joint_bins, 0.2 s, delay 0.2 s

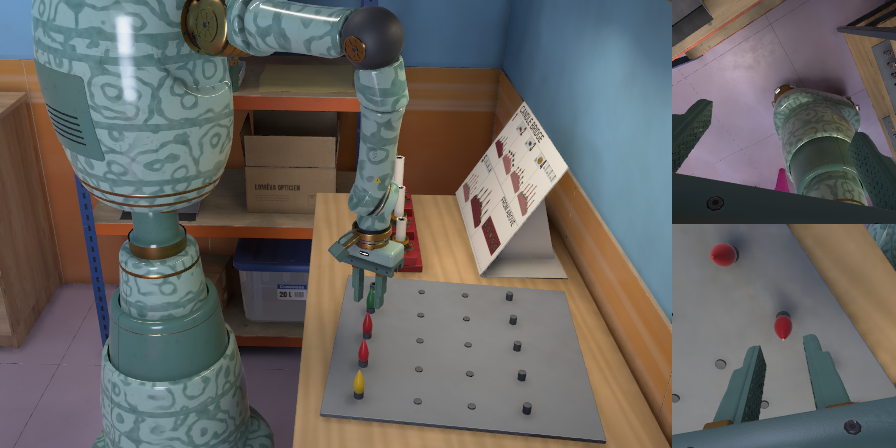R joints -7 101 -69 112 50 -17 42, 108 -523 97, 0 1 -100, -21 98 1, 32. L joints 80 58 -89 117 110 -101 90, 398 262 271, 1 0 -100, 0 -100 0, 110. Torso joints 437. Base. Camera -768 -1257 849, 65 60 -47, 69 -72 1

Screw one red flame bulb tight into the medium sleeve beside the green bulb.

127 125 129 125 129 128 126 72 128 128 128 128 128 128 128 255 128 128 128 128
